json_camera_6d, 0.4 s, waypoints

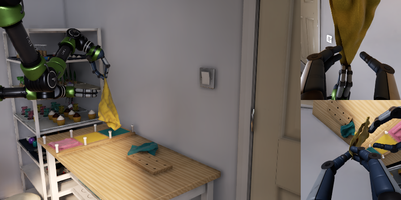R -230 -124 1492, 38 89 25, -91 31 26, 0, tips 0 -3 145, 12 7 148, -12 11 146. L -286 -36 1508, 99 5 12, -12 -9 99, 43, tips 0 31 145, 12 -30 147, -12 -30 146. Base. Camera 1383, -3 -98 -21
{"right": {"position": [-0.230, -0.124, 1.492], "rotation": [-0.151, 0.327, -0.933, -0.914, 0.313, 0.258], "gripper": 0.000, "thumb": [0.000, -0.003, 0.145], "index": [0.012, 0.007, 0.148], "middle": [-0.012, 0.011, 0.146]}, "left": {"position": [-0.286, -0.036, 1.508], "rotation": [-0.055, 0.995, 0.080, -0.115, -0.086, 0.990], "gripper": 0.043, "thumb": [0.000, 0.031, 0.145], "index": [0.012, -0.030, 0.147], "middle": [-0.012, -0.030, 0.146]}, "base": [0.000, 0.000, 0.000]}

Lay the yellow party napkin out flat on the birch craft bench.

{"right": {"position": [-0.230, -0.124, 1.492], "rotation": [-0.151, 0.327, -0.933, -0.914, 0.313, 0.258], "gripper": 0.000, "thumb": [0.000, 0.003, 0.143], "index": [0.012, -0.001, 0.145], "middle": [-0.012, 0.008, 0.145]}, "left": {"position": [-0.263, -0.028, 1.505], "rotation": [-0.126, 0.987, -0.102, -0.110, 0.088, 0.990], "gripper": 0.043, "thumb": [0.000, 0.031, 0.145], "index": [0.012, -0.030, 0.147], "middle": [-0.012, -0.030, 0.147]}, "base": [0.000, 0.000, 0.000]}
